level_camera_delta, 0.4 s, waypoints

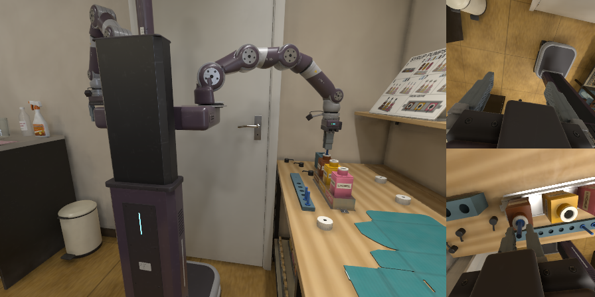R 476 211 923, 0 100 0, -19 0 -98, 22. L -643 94 1104, 0 100 0, 98 0 -19, 94. Base. Camera 394, 0 23 97, 100 1 0

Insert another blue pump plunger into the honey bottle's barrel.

R500487499500500500500 L500500500500500500500 B500500500
